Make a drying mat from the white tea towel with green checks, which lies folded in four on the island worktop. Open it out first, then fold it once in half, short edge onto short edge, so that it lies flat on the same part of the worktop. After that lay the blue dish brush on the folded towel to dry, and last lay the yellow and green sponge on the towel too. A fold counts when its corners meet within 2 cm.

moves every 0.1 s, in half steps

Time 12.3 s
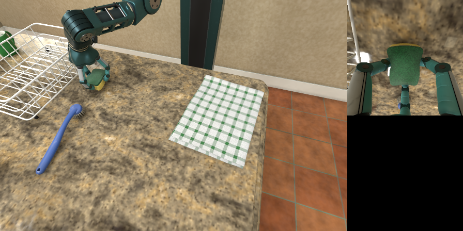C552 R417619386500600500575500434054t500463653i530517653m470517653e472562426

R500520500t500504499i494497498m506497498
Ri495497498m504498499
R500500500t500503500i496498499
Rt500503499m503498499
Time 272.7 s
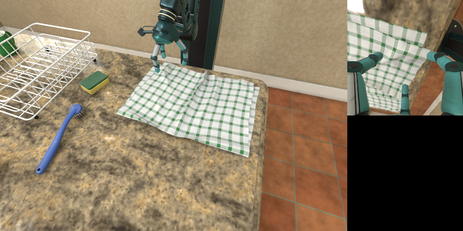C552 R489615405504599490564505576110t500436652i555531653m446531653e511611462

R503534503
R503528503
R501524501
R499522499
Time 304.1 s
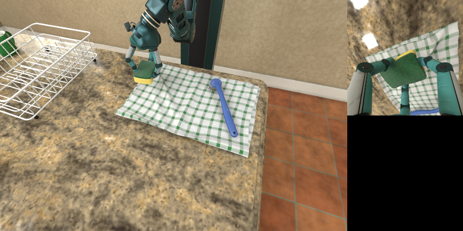C552 R473605383488599491594514530058t500464653i533519653m467519653e505599437

R606512489504476498500
R606514489503478497500
R603518489504480498500t500505499i494497499m506496499
R597524489504482498500t500507498i493496498m508495498
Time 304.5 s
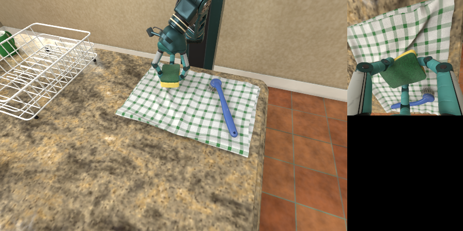C552 R494609380490599491589513545059t500463653i533519653m467519653e516601439

R585532491503484500500i492495498
R559542495501490499500i493496498
R532548497t500505499m506496498
R513542498i495497499m505497499
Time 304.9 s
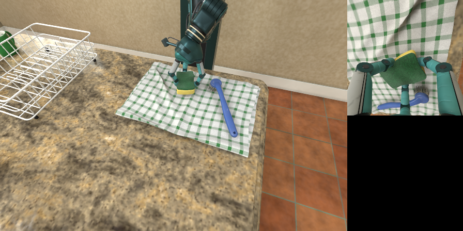C552 R505617380491599492586512550056t500465652i531518652m468518653e521604443

R503532500t500504500
R500516500i496498499m504498499
R500506500t500504499
Rt500504499i497498499
hold
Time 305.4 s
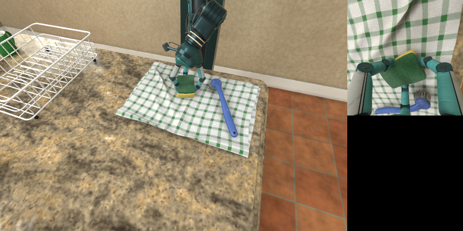C552 R505620379491599492586512550058t500464653i532519653m467519653e521605445

Rt500503499m504498499
Rt500498500i501500500m500500499
Rt500489500i508505500m492505500
Rt500483500i513508500m487507500
Rt500485499i512507499m488507499
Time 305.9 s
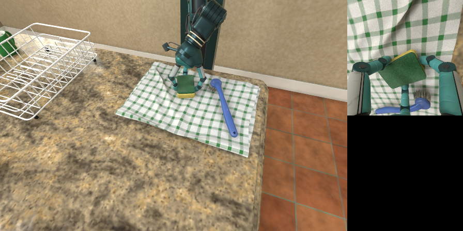C552 R505620379491599492586512550076t500454653i540523653m460523653e521605445

hold
Rt500497500i504502500
Rm499500500
hold
hold
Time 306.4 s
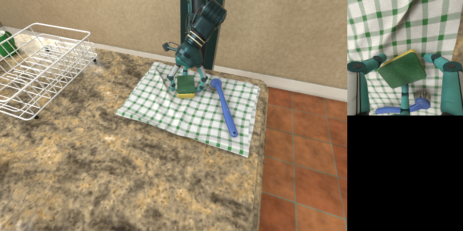C552 R505620379491599492586512550094t500445653i548528653m452528652e521605445

R500478500
R500456500497498500500
R501438499
R503432497494496500500
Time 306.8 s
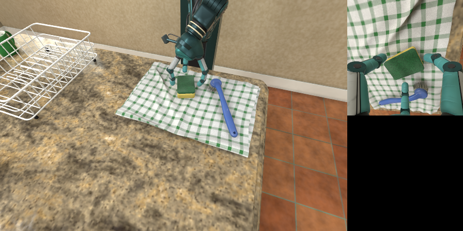C552 R505613379491599490585513550094t500445653i548528653m452528652e522603442

R504420487489488500500
R505414477480480501500
R505410472477476501500
R503408470475476501500
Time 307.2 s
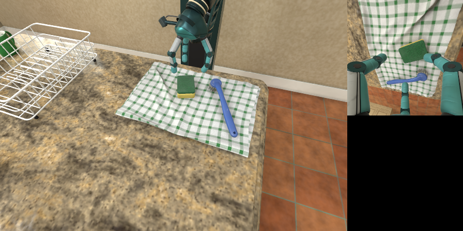C552 R506593374493597476578521560094t500445653i548528653m452528652e522598434

R503408470473476502500
R503412470475476504500
R503428476479480505500
R504446481483484503500
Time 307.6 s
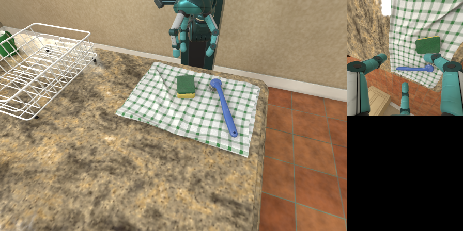C552 R507577368495591459567533566094t500445653i548528653m452528652e521592427

R502470491490492502500
R500488497
hold
hold
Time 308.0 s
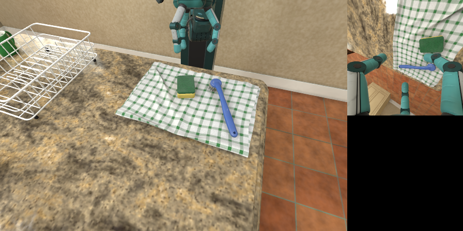C552 R507574367496590456565535567094t500445653i548528653m452528652e520591425

hold
hold
hold
hold
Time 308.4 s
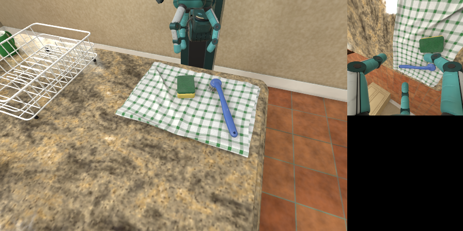C552 R507574367496590456566535567094t500445653i548528653m452528652e520591425

hold
hold
hold
hold
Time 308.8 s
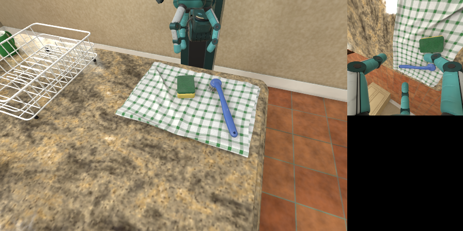C552 R507574367496590456566535567094t500445653i548528653m452528652e520591425

done
